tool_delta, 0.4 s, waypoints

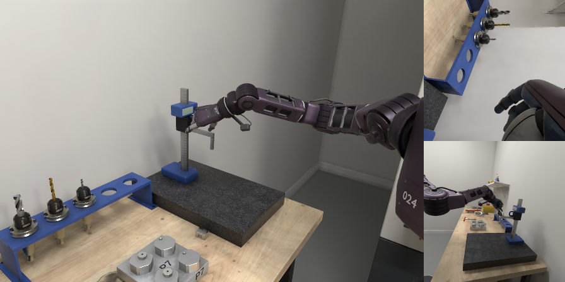R -33 336 958, -32 70 64, -90 -3 -43, 47, tips 12 -2 104, 12 79 105, 5 36 61, -8 34 52, -18 33 47. Camera 623, 1 36 93, 100 -3 0

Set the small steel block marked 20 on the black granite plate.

R626540497530520541499t500501500i500501500m500500501r500500503l500500502
